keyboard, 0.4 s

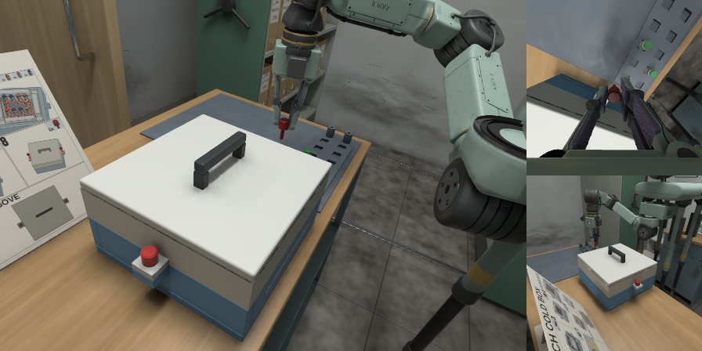R 85 288 618, 0 100 0, 100 0 -3, 21. Base. Camera 1260, 8 58 81, 99 -13 0

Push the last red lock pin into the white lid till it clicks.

> a31 f10 s44 e7 x8
